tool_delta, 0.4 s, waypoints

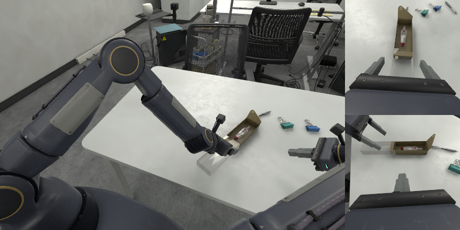R 405 566 379, -58 64 51, 66 0 75, 0. L 179 592 453, 55 69 47, 66 0 -75, 99. Camera 659, -4 69 73, 100 5 0

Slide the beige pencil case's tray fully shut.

R500500500500500500501 L464501465500501500506
